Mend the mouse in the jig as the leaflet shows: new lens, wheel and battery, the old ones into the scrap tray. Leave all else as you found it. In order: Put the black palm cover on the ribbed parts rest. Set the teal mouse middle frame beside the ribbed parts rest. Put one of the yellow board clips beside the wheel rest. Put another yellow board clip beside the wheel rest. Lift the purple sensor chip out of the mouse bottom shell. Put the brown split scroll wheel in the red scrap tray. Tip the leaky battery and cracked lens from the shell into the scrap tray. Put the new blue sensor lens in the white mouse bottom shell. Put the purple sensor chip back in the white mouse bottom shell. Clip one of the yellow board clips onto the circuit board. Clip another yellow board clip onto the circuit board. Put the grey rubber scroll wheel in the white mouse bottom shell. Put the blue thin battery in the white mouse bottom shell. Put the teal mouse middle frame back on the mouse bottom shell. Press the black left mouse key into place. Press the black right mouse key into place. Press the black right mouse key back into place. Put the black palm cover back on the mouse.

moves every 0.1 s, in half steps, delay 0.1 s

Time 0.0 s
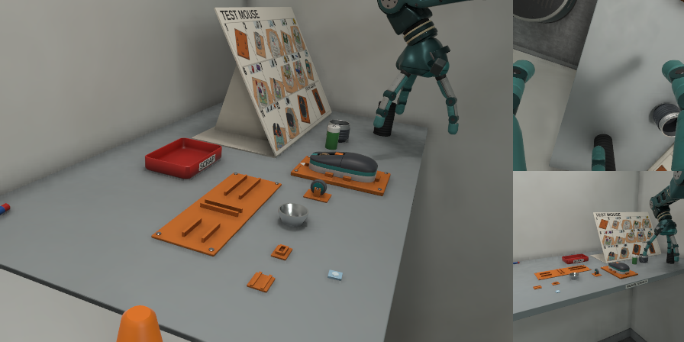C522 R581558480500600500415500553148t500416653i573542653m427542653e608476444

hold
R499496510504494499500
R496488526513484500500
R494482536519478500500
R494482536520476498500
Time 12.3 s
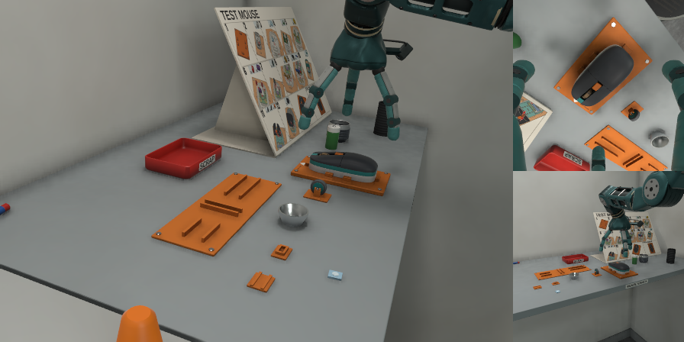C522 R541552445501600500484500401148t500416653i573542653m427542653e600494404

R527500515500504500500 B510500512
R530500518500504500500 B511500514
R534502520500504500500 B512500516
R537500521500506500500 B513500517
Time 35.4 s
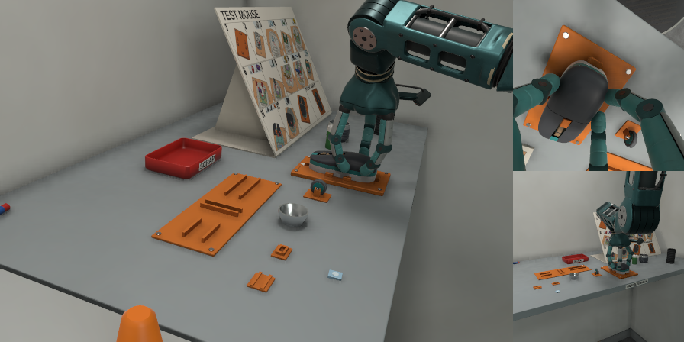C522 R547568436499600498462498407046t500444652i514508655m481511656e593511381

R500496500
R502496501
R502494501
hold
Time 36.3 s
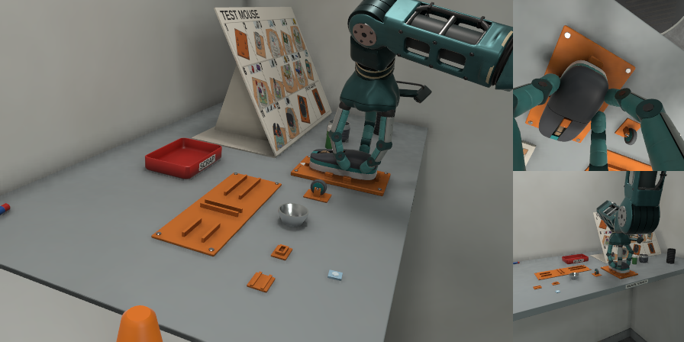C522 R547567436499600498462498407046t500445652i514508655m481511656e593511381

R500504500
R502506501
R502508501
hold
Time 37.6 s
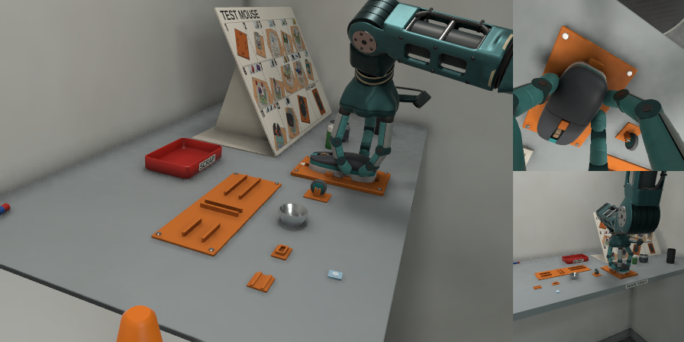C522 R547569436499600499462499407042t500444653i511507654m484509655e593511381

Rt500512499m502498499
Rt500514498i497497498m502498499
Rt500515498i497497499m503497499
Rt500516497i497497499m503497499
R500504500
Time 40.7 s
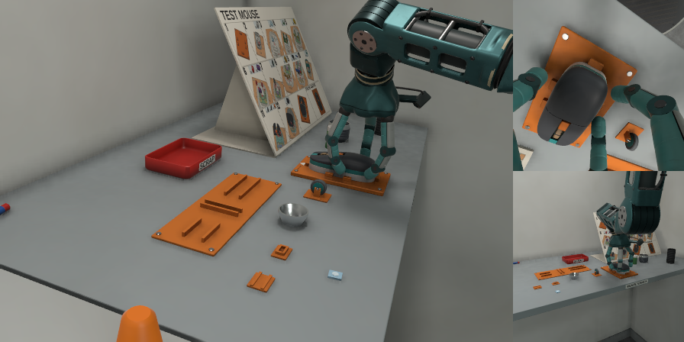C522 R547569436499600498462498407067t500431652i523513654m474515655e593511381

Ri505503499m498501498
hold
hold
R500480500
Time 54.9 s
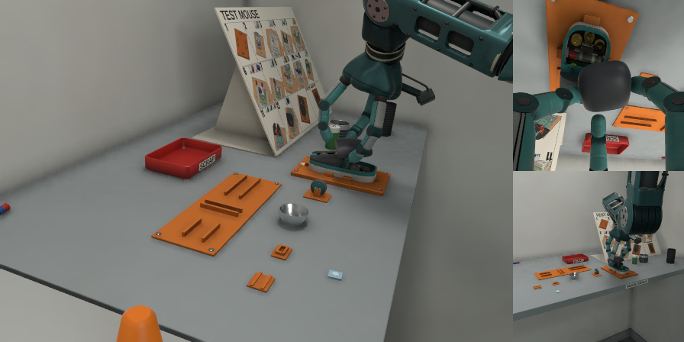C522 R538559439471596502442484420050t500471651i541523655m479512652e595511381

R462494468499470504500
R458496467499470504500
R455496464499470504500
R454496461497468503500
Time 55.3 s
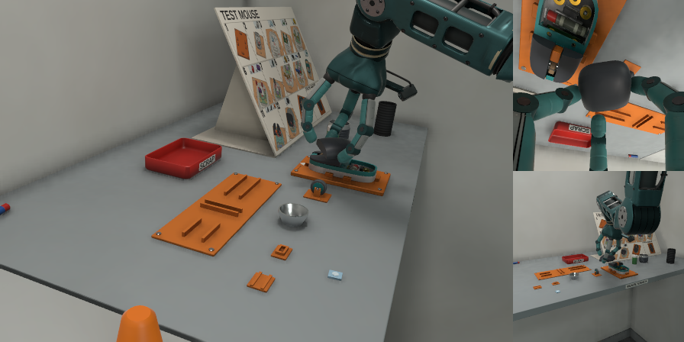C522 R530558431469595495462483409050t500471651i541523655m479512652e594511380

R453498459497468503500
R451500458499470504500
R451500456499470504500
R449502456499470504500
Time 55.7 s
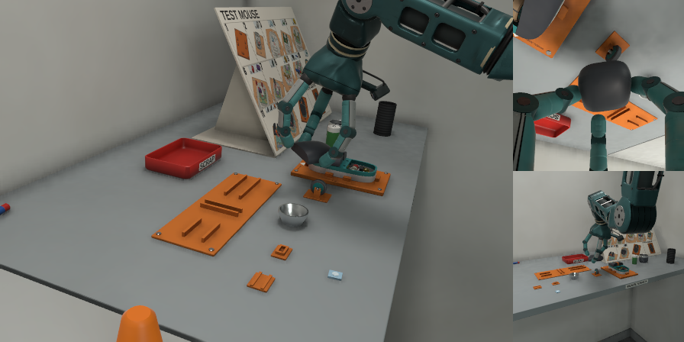C522 R519557422470594486485481403050t500471651i541523655m479512652e591511380

R449502458499470504500
R451502458499470502500
R452504461499470504500
R454508461499470504500
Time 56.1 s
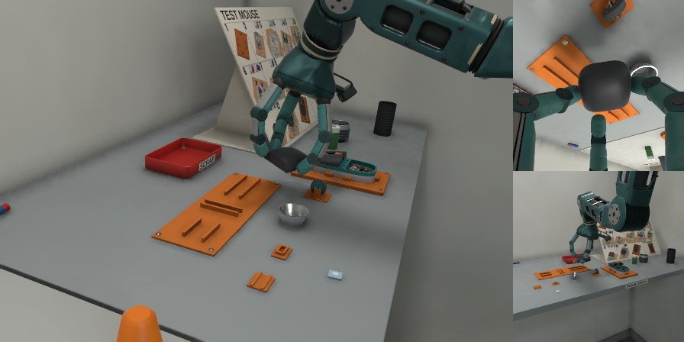C522 R508558412472594479508481402050t500471651i541523655m479512652e586510380

R456510462497470503500
R457510465499470504500
R460512468499470504500
R465514472499470504500
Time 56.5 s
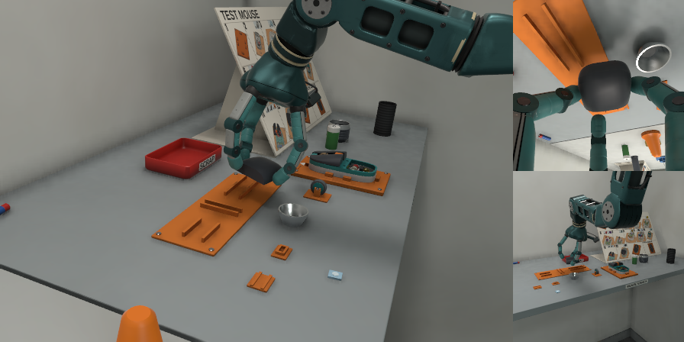C522 R499560404476593472531480407050t500471651i541523655m479512652e581508381

R468514475499470504500
R472516478499470502500
R475518481499470502500
R480520483499472504500
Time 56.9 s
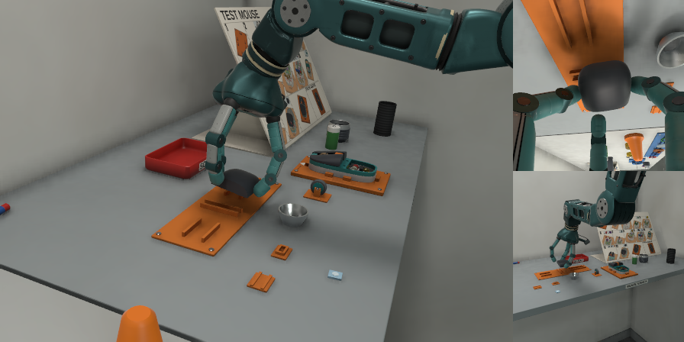C522 R492564398482592466552480417050t500471651i541523655m479512652e575506382

R485524489499480504500
R492524493499488502500
R497514497
hold
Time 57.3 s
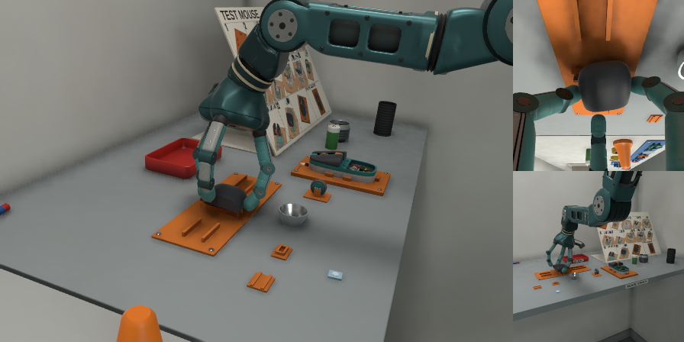C522 R489569396485592463563480425050t500471651i541523655m479512652e571504383

hold
R499502502499504496500
R495504503498508493500
R492504504497508491500
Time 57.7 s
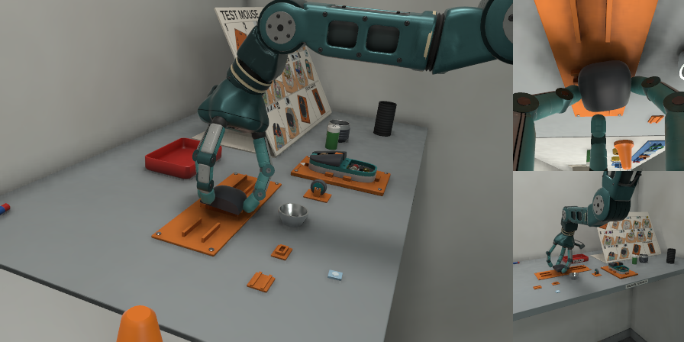C522 R489569396486592463561479424050t500471651i541523655m479512652e571504383

R494504506497508491500
R494502506499508491500
R496502505499508491500
R497502501
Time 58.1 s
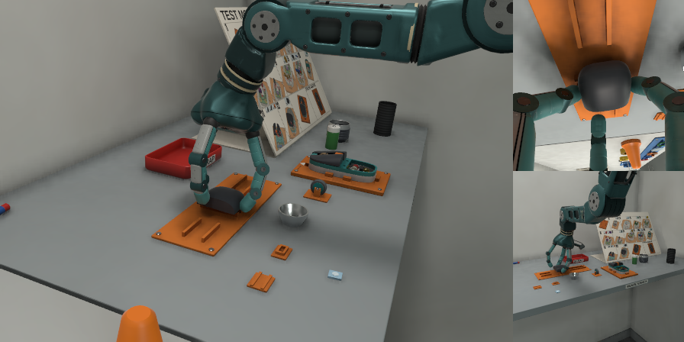C522 R488570397490592462555473421050t500471651i541523655m479512652e566501385

hold
hold
hold
R500502500
R499504502
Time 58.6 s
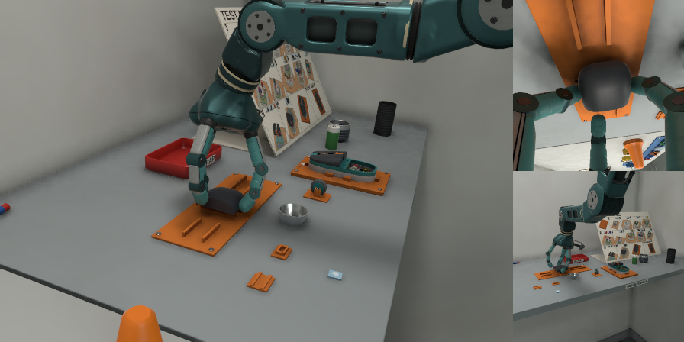C522 R488570397491592462553472420050t500471651i541523655m479512652e564500385

R499504502501500498500
R499504502
hold
R500502500
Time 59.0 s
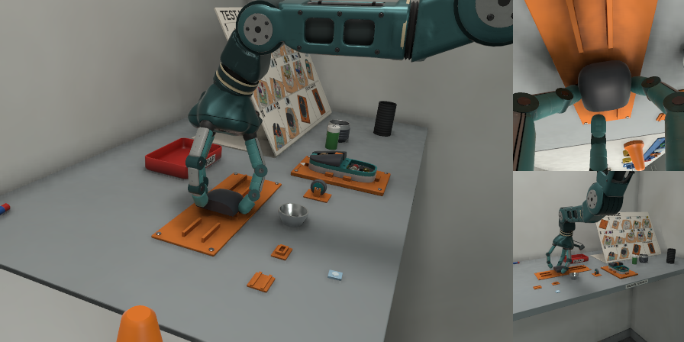C522 R487571398492592462553472420050t500471651i541523655m479512652e563500385

R500502500
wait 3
R500502500
hold
hold
Rt500489500i506504500
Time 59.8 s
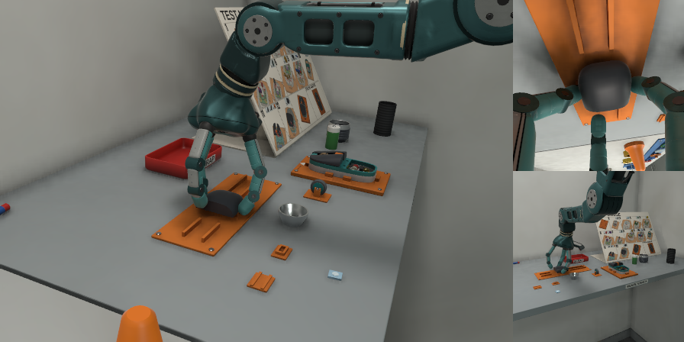C522 R487572398492592462553472420050t500471651i541523655m479512652e563500385

Rt500481500i519511499
Rt500481500
Rt500478500
R502504501498500499500t500481500i499500500
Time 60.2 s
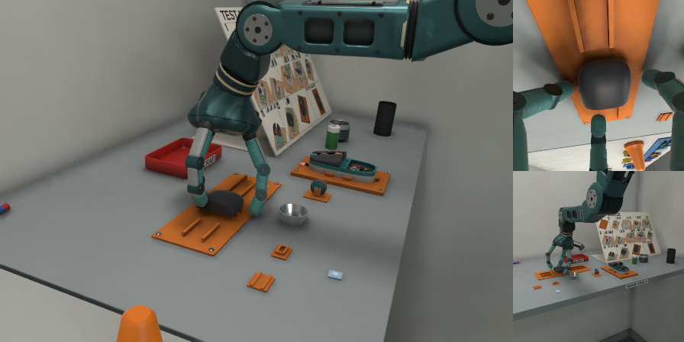C522 R487571398491592462553472420071t500458651i557533655m479512652e563500385

Rt500488502i494497501
Rt500505502i493496500
Rt500513502
hold
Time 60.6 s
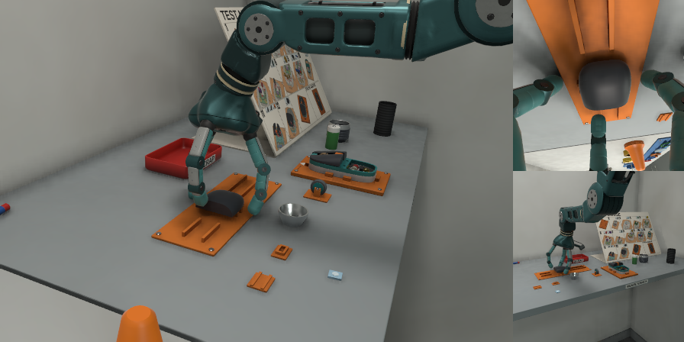C522 R487571398491592462553472420074t500449652i552530655m479512652e563500386

Rt500508501
R501504496
hold
Rt500503500
R502496494
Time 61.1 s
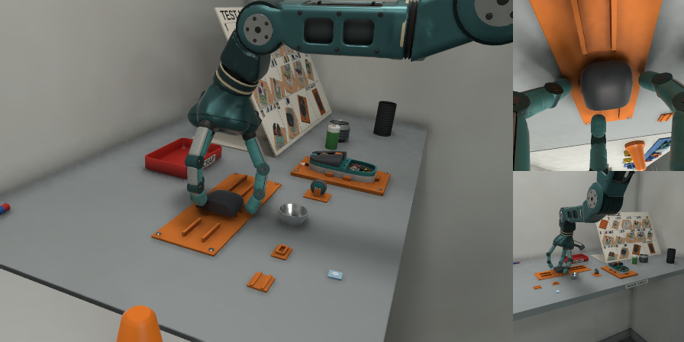C522 R487571398491592462553472420067t500457654i551529655m479512652e563500386

R502486494
R501478496
R503478499
R502486501i500500499
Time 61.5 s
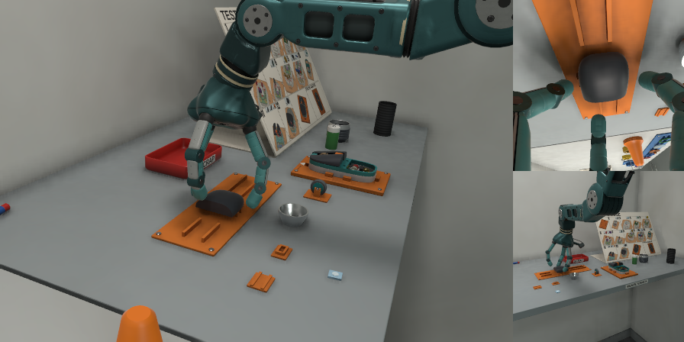C522 R487568398492592462553472420066t500459654i551529655m479512652e564500385

Ri500500498
Ri501500498
hold
hold
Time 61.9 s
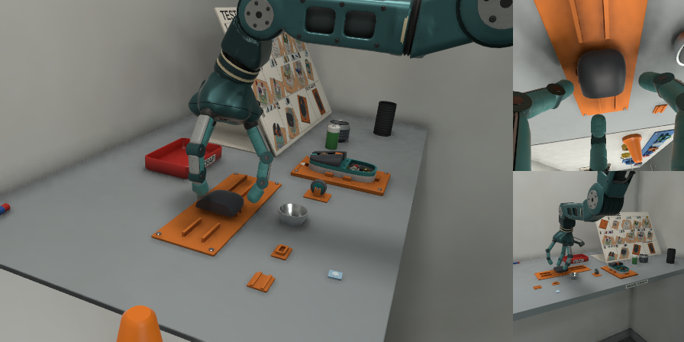C522 R487567398492592461553471420066t500460653i551529653m479512652e564500385

hold
R505488504503508497500t500495499i488493500m481511500
R512478508506518494500t500489499i493496500m477514500
R522478511508522494500t500484499i500500499m475515500
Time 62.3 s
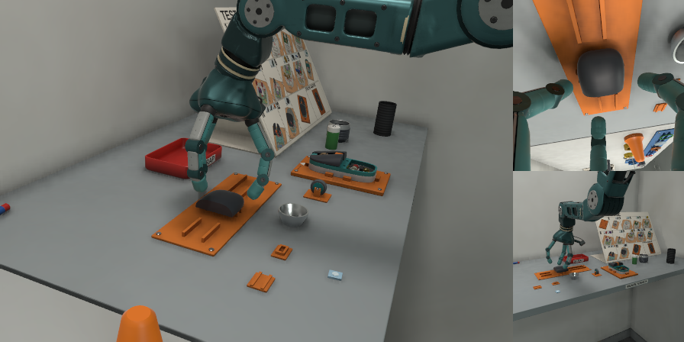C522 R488565399491593463549472418070t500457653i546527653m471517653e564500385

R530482518508522494500t500483500i510506500m480512500
R540482526509522492500t500483500i514508500m482510500
R547482535509522492500t500482500i515509500m483510500
R557486538507522492500t500487500i512507500m488507500
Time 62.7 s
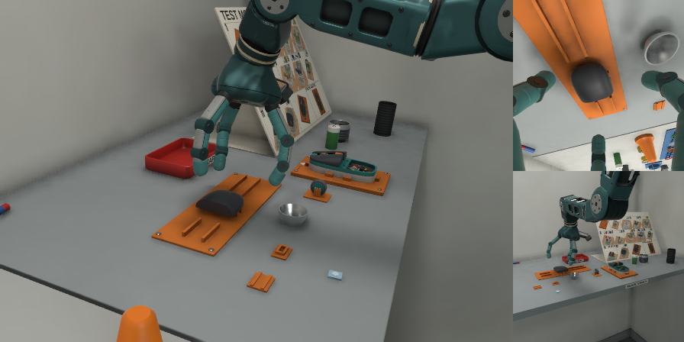C522 R495561403490595471533476409112t500436653i556532653m445532653e569503383

R564486542507522492500m493504499
R567488545506522494500
R568490548506520494500t500499500
R572492549509520492500
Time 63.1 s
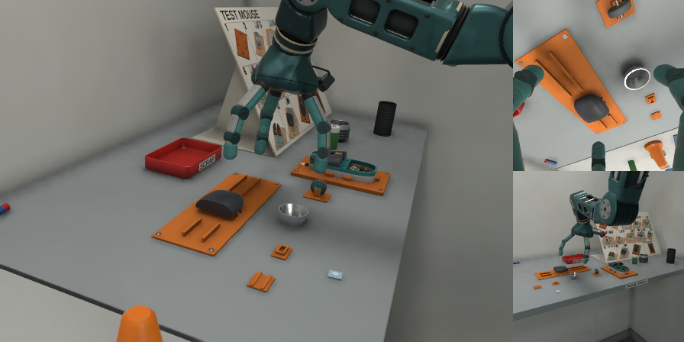C522 R509558413490597478516479403133t500425653i565538653m435537653e577507383

R576494551509522492500
R575500548507522492500
R571504547507522492500
R567504545509522492500
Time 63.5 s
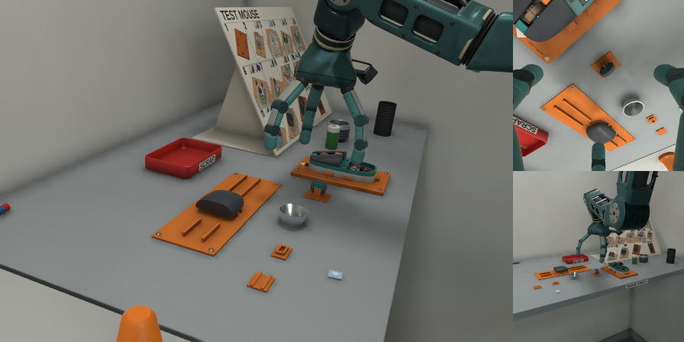C522 R526557424492599485499485401134t500425653i565538653m435537652e585509383

R561504544509522492500
R554506539509520492500
R551510536509520492500
R545510530509522492500
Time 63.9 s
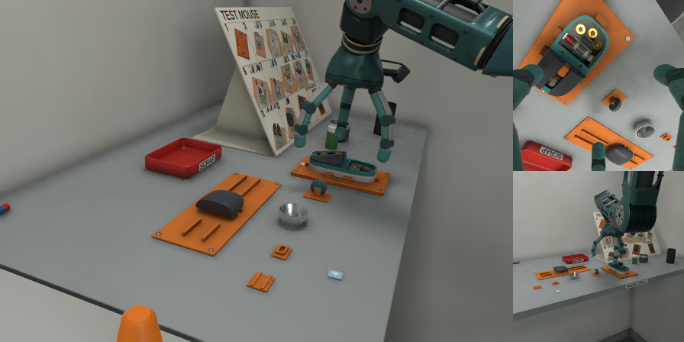C522 R539559434495600492482491402134t500425653i565538653m435537652e590510382

R534512524509522492500
R522514518509522492500
R513514511506520494500
R507508504504512495500
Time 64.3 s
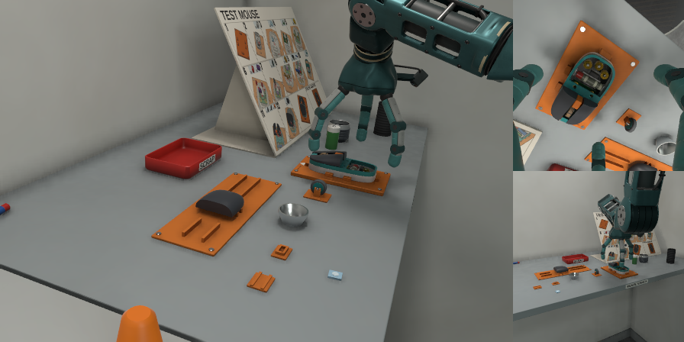C522 R546561439499600499466498406134t500425653i565538653m435537652e592511382

R502504501503504499500
hold
R500500500
R499498502500498500500t500503499i499499499m503498500
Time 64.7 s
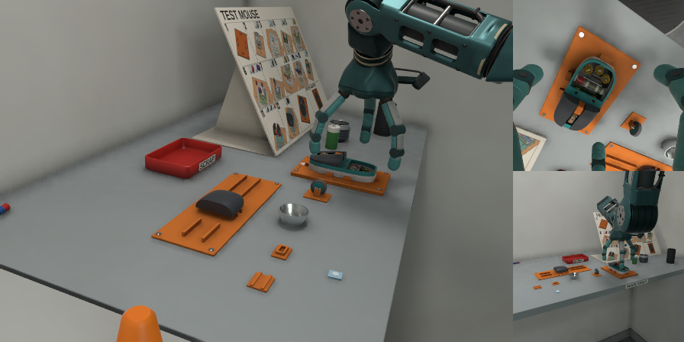C522 R546562439500600500462500407134t500425653i565538653m435537652e591511383

R499500502499490497500t500509499i494496499m508496500
R501502503497482497500t500512500i490494500m511494500
R503504505497478497500t500510500i489494500m511494500
R503504505497478497500i489494500m511494500
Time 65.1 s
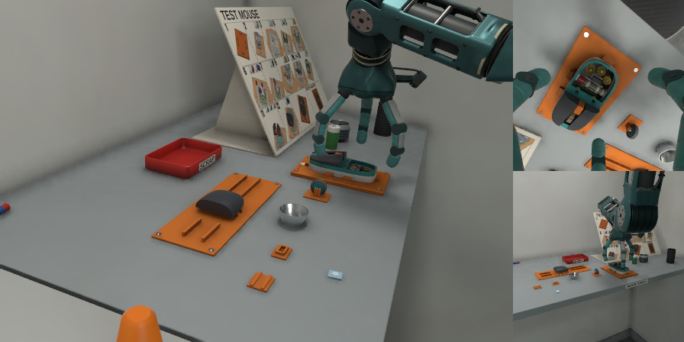C522 R546562440502600499471499404114t500435652i558533652m444532652e592511383

R503504503497478495500t500504500i491495500m505497500
R503504503497476495500t500504500i495497500m505497500
R503504505497476497500t500507500i497498500
R503504503497478497500t500499500i495497500m505497500
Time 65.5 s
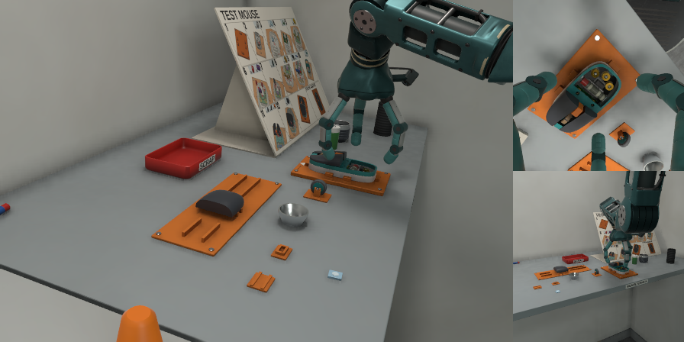C522 R547563441506600497488498401097t500441652i548528652m452528652e592511383

R503504503497478497500t500507500i485491499m515492499
R503506503497478497500t500501500i500500501m500500501
R503506503497478495500t500506500i498499500m503498500
R501504503497478495500t500501500i507504500m493504500
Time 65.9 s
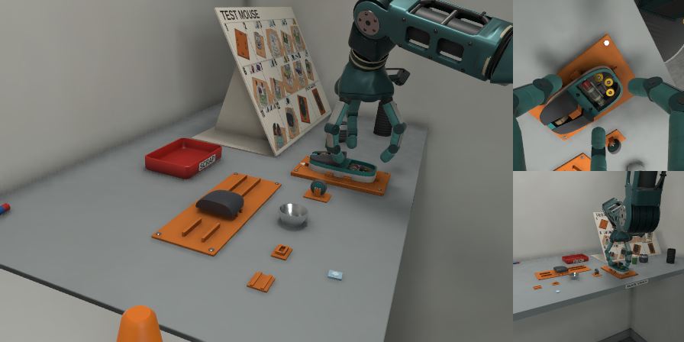C522 R548565441510599496505495400083t500446652i541524653m459524653e593511383

R501502504t500501500
R499500502498496499500t500499500
R500500500
hold
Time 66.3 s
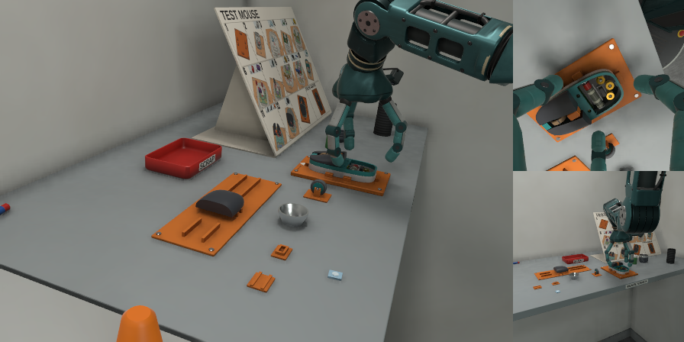C522 R548565442512599495513494401089t500447652i546526652m454526652e593511383

Rt500501500i491495500m503499500
Ri493496502
Ri495497503
Rt500501500i495497502
Ri495497502
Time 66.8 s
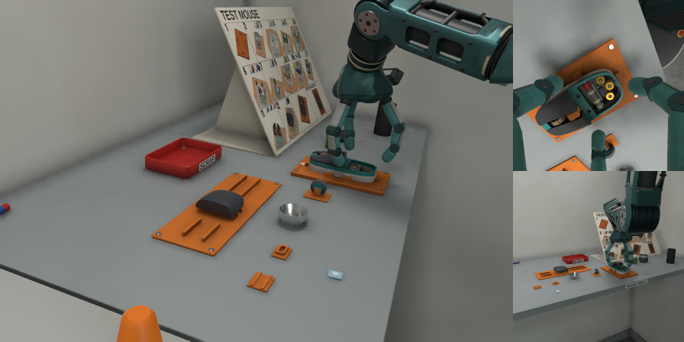C522 R548565442512599495513494401083t500447652i540523654m456525652e593511383

Ri494497502
Ri494496502
Ri492496501
Ri491495500
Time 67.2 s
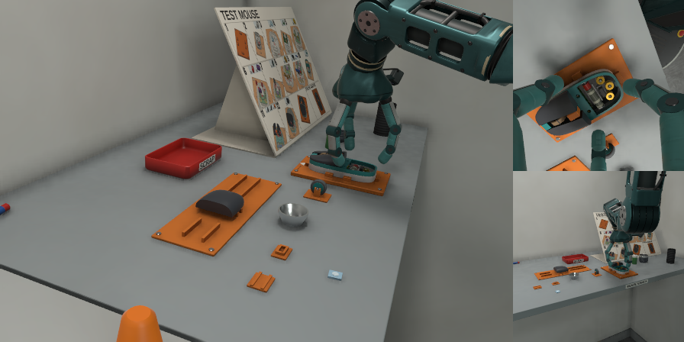C522 R548565442512599495513494401078t500448652i534520657m456525652e593511383

Ri490494499
Ri490494498
Ri490494498
Ri490494498
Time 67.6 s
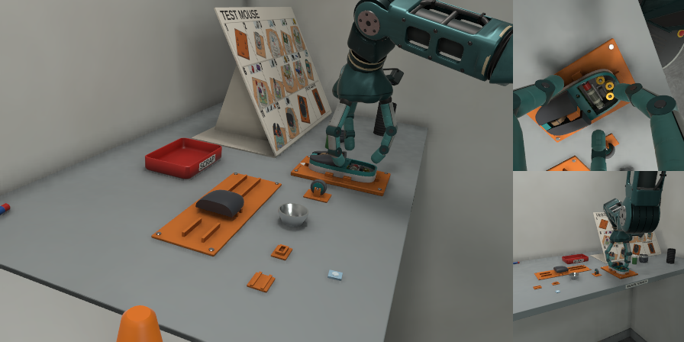C522 R548565442512599495513494401069t500448652i523513656m456525652e593511383

Ri491495498
R500504500499500497500i492495498
R500510500498500493500
R498512499497500491500
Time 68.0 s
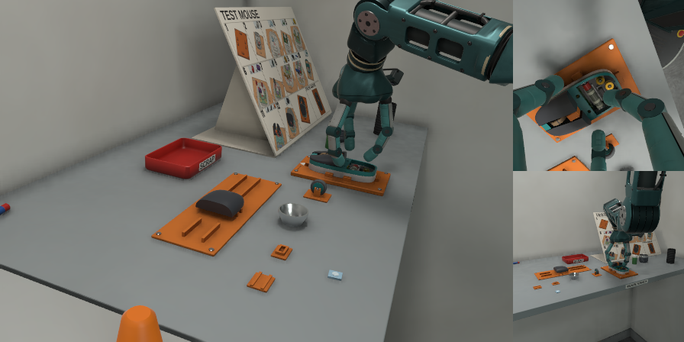C522 R548565442512599495513493401061t500448652i512507654m456525652e592511383

R497510501495500490500
R498510499495500490500
R498510499497500491500
R500510500
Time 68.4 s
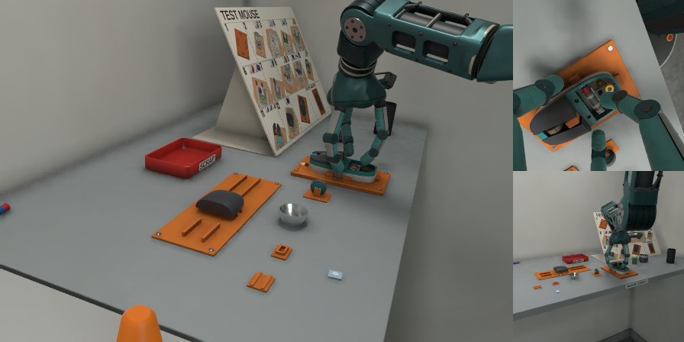C522 R548568442520598492513489401059t500448652i509505653m456525652e589509386

R500506500
R500506500
R500508500i499500499
hold
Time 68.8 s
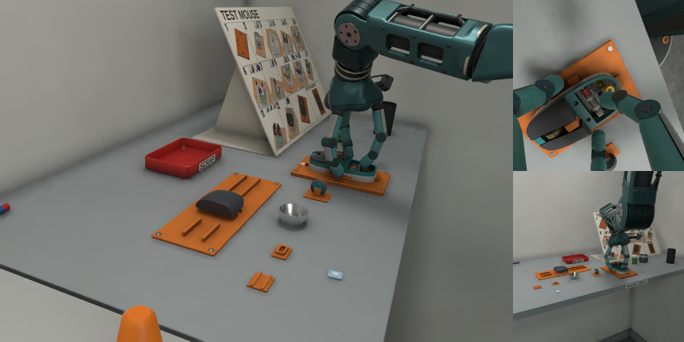C522 R548569442522597491512488401059t500448652i509505653m456525652e588509387

hold
Ri499499501
hold
R500506500500500500500i497498501
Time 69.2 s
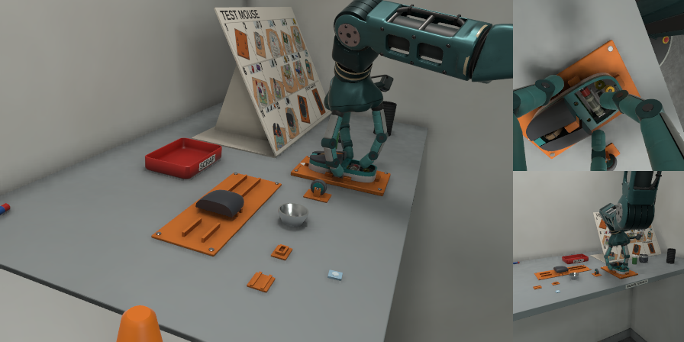C522 R548569442522597491512488401059t500448652i509505652m456525652e587509387

R500510500497500495500i497498501
R498512499495500490500
R498512499496500492500
hold
